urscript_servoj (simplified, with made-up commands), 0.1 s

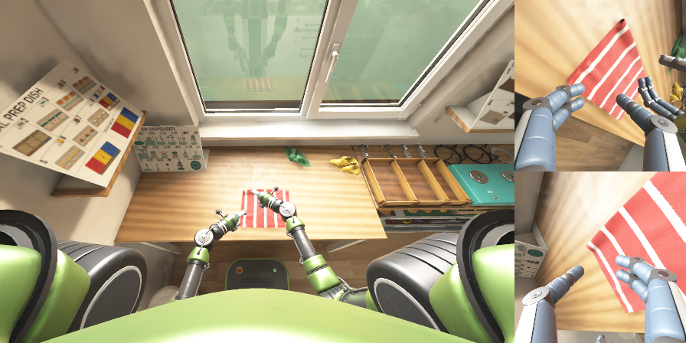R joints -19 -15 95 -102 30 -95, 472 -2 901, 46 37 -81, -43 -70 -57, 45, tips 0 -32 146, 12 30 147, -12 30 147. L joints -7 -34 109 -99 37 -98, 356 82 902, 43 -34 -84, 54 -65 54, 45, tips 0 32 146, 12 -30 147, -12 -30 147. Torso joints 767. Base. Head 0 58. Camera 99 0 1758, 53 0 -85, 0 -100 0
right: servoj([-0.3263, -0.2561, 1.6554, -1.7827, 0.5293, -1.6524])
right: rq_move(163)
right: set_thumb([0.000, -0.032, 0.146])
right: set_index([0.012, 0.030, 0.147])
right: set_middle([-0.012, 0.030, 0.147])
left: servoj([-0.1156, -0.5915, 1.8995, -1.7193, 0.6462, -1.7158])
left: rq_move(164)
left: set_thumb([0.000, 0.032, 0.146])
left: set_index([0.012, -0.030, 0.147])
left: set_middle([-0.012, -0.030, 0.147])
set_torso([0.767])
set_base([0.000, 0.000, 0.0000])
set_head([-0.0013, 1.0129])

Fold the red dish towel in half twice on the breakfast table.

right: servoj([-0.3330, -0.1324, 1.5943, -1.9982, 0.7166, -1.5241])
right: rq_move(164)
right: set_index([0.012, 0.031, 0.147])
left: servoj([-0.0524, -0.5293, 1.9108, -1.9258, 0.8754, -1.6153])
set_base([0.000, 0.000, -0.0002])
